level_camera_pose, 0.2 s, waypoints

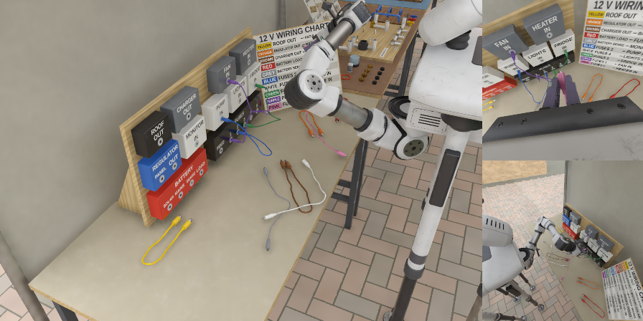R 212 632 1455, -58 66 48, 64 0 77, 12. Base. Camera 1051, -3 61 79, 100 4 0
R553658614442566548564500577012 B500500500

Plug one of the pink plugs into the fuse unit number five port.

R551664615443570544562500579000
